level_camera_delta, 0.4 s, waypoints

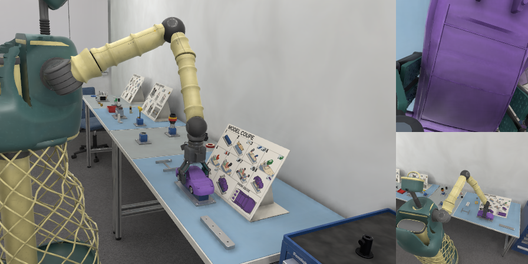R 13 560 1296, 0 100 1, 90 0 43, 94. Base. Camera 1472, 1 26 97, 100 -6 0

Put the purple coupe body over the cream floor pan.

R500500501500500500517 B500500500
